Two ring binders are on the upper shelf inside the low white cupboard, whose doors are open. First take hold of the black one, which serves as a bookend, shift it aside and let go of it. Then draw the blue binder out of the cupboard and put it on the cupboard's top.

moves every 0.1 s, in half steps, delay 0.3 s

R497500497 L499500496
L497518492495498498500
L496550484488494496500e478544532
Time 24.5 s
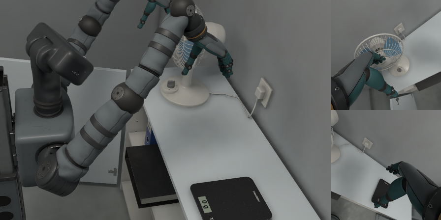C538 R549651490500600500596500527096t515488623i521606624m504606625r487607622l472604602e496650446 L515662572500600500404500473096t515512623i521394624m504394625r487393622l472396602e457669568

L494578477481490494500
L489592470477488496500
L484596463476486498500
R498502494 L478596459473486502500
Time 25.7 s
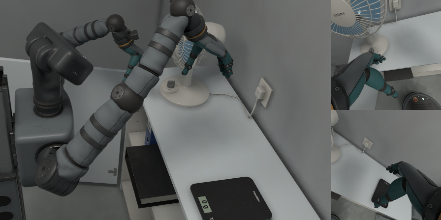C538 R549651490500600500596500527096t515488623i521606624m504606625r487607622l472604602e496650446 L504711551501590457416478450096t515512623i521394624m504394625r487393622l472396602e431697581

L467582463475478520500
L472584465475480520500
L478586470475480518500
L481588473477478517500
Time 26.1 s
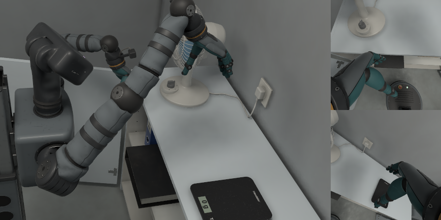C538 R549651490500600500596500527096t515488623i521606624m504606625r487607622l472604602e496650446 L496729541498580440430456444096t515512623i521394624m504394625r487393622l472396602e420699580

L483590478477478517500
L487590481476478515500
L488592485476476515500
L489590487478474515500
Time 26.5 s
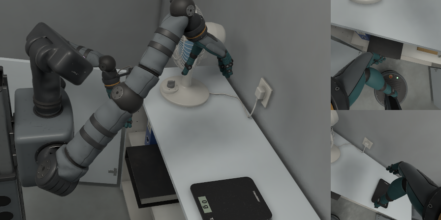C538 R549651490500600500596500527096t515488623i521606624m504606625r487607622l472604602e496650446 L492746535498568427444439444096t515512623i521394624m504394625r487393622l472396602e415699579

L492590490480474514500
L493590494479474512500
L496588495479472512500
L499584496479472512500
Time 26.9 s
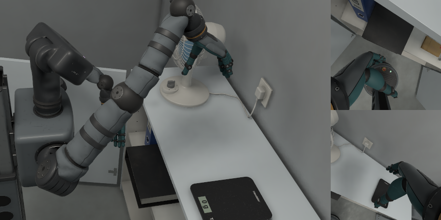C538 R549651490500600500596500527096t515488623i521606624m504606625r487607622l472604602e496650446 L489768531506552415465421450096t515512623i521394624m504394625r487393622l472396602e416701579

L504582499481470511500e537534503
L510580503483470511500e543534501
L515574505484468508500
L515570505486466507500
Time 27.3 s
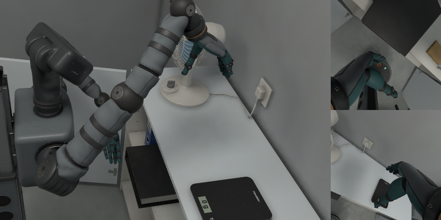C538 R549651490500600500596500527096t515488623i521606624m504606625r487607622l472604602e496650446 L490787530520537409482410459096t515512623i521394624m504394625r487393622l472396602e422707580

L513564506488466507500
L511560507489466506500
L509556507489466504500
L507552508491464503500
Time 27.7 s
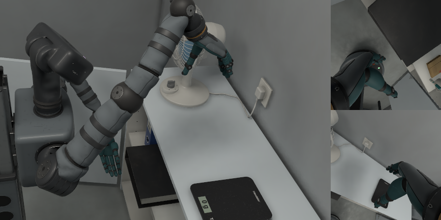C538 R549651490500600500596500527096t515488623i521606624m504606625r487607622l472604602e496650446 L494803531540527413497405469096t515512623i521394624m504394625r487393622l472396602e430716580

L504544511492464501500
L500536513491462499500
L497532514494462500500e455546472
L495530517496464500500
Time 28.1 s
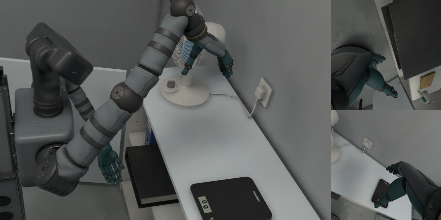C538 R549651490500600500596500527096t515488623i521606624m504606625r487607622l472604602e496650446 L497815533561522424507403478096t515512623i521394624m504394625r487393622l472396602e431727576

L494524519494464496500
L493520522494462496500
L492516524494462496500e448538453
L491510529495464493500e448538445
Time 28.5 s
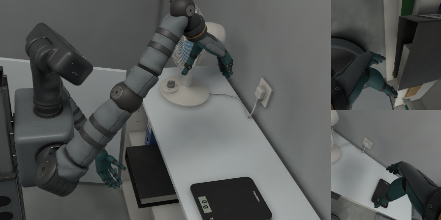C538 R549651490500600500596500527096t515488623i521606624m504606625r487607622l472604602e496650447 L497822537578518440511402485096t515512623i521394624m504394625r487393622l472396602e422737570

L488508530495464491500e451534443
L490506531495462491500
L490504529497464491500
L489502528496468489500
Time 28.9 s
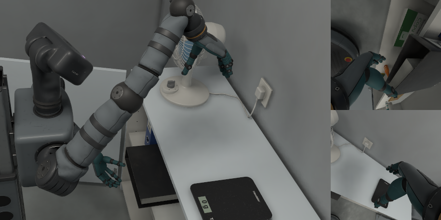C538 R549651490500600500596500527096t515488623i521606624m504606625r487607622l472604602e496650446 L496825545594511467510401493096t515512623i521394624m504394625r487393622l472396602e410745560

L488502526497472491500
L491500522497476492500
L495500515498484494500
hold
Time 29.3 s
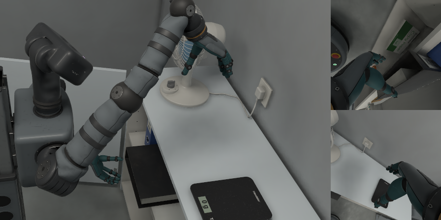C538 R549651490500600500596500527096t515488623i521606624m504606625r487607622l472604602e496650446 L494826552600503491503400499096t515512623i521394624m504394625r487393622l472396602e402752547

hold
L499498498
hold
hold
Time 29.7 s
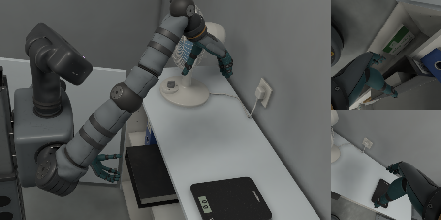C538 R549651490500600500596500527096t515488623i521606624m504606625r487607622l472604602e496650447 L493826556600501501501400500096t515512623i521394624m504394625r487393622l472396602e400755540

L499498496
hold
L499498498
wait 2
L527496505t500497501i500503501m500503500r500503500l500502501
L557494511t500496501i500505501m500505500r500505500l500503502
L563496515t500495501m500505500r500505500
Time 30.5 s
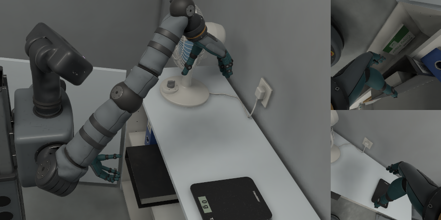C538 R549651490500600500596500527096t515488623i521606624m504606625r487607622l472604602e496650447 L493826555600500501500400500096t515512623i521394624m504394625r487393622l472396602e400754540

L552500513t500496501i500506500m500505500r500505500
L541498513t500494500i500505500m500505500r500505500l500503502
L531498510i500505500m500505500r500505500l500503502
L517498505t500496500i500505500m500505500r500505500l500503502
